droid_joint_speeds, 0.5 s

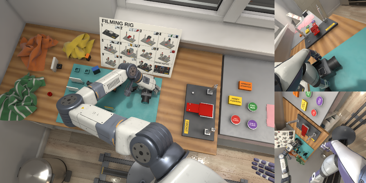R joints 39 65 -60 111 -58 65 -100, 365 -129 278, -47 88 4, 19 15 -97, 96, tips 15 -12 123, 21 106 124, 4 106 125, -13 107 122, -28 104 102. L joints -43 56 18 99 98 -51 -77, 295 449 62, 0 0 -100, -61 80 0, 79, tips 15 1 125, 23 -92 126, 7 -95 126, -9 -40 66, -21 -39 60. Torso joints 901. Base. Camera 15 219 1139, 21 23 -95, 74 -68 0

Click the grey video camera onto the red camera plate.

[0.00, 0.00, 0.00, 0.00, 0.00, 0.00, 0.00, 0.00, 0.000, 0.000, 0.000, 0.000, 0.000, 0.000, 0.000, 0.000, 0.000, 0.000, 0.000, 0.000, 0.000, 0.000, 0.000, 0.03, -0.01, -0.04, -0.03, 0.00, 0.00, -0.03, 0.28, 0.000, -0.015, 0.000, 0.000, 0.005, 0.000, -0.001, 0.006, -0.001, -0.002, 0.000, 0.000, 0.000, 0.000, -0.002, 0.000, 0.000, 0.000, 0.000]
